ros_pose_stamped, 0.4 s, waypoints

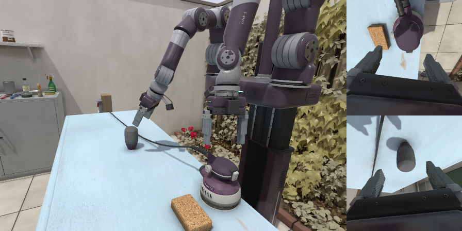R 460 -179 154, 31 -36 -88, 70 71 -5, 94. L 333 211 193, 7 16 -98, -97 26 -3, 94. Camera 681 585 400, -42 -86 -28, -90 43 3
right_pose: {position: {x: 0.4604, y: -0.1789, z: 0.1538}, orientation: {x: 0.361, y: 0.899, z: -0.115, w: 0.218}}
right_gripper: {position: 0.0940}
left_pose: {position: {x: 0.3325, y: 0.2113, z: 0.1926}, orientation: {x: -0.607, y: 0.790, z: 0.044, w: 0.078}}
left_gripper: {position: 0.0940}

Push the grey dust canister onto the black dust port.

right_pose: {position: {x: 0.4811, y: -0.1932, z: 0.1231}, orientation: {x: 0.438, y: 0.848, z: -0.139, w: 0.265}}
left_pose: {position: {x: 0.3226, y: 0.2156, z: 0.1527}, orientation: {x: -0.733, y: 0.672, z: 0.052, w: 0.094}}
